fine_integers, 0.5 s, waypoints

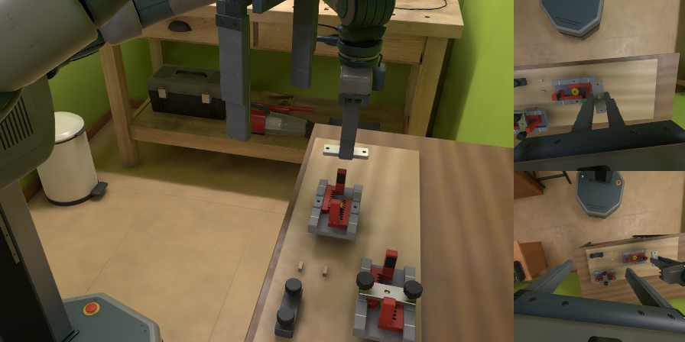R 596 88 351, 0 0 -100, 0 100 0, 128. L 592 368 129, -1 1 -100, -35 94 1, 25. Base. Camera 836 -337 608, -42 69 -59, 85 52 -1
59634,8842,35100,4,-31398,43,12800,59199,36810,12883,5572,-30870,-164,2472,0,0,0

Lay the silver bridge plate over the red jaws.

59629,8848,35111,1,-31406,18,12800,61339,29664,10807,4633,-31020,-107,0,1,-1,0
